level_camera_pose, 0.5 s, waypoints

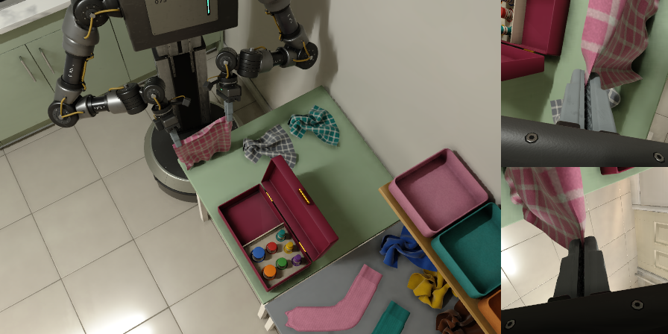R -201 1536 764, 31 80 -51, 41 -60 -69, 3. L -24 1536 869, 4 76 -65, -41 60 69, 3. Base. Camera 1753, 3 91 40, 100 -3 0
R450884441531580449541440431003 L494884467504576435459560569003 B500500500

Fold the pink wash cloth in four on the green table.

R449882441531580449541440431002 L494881468504576435459560569006
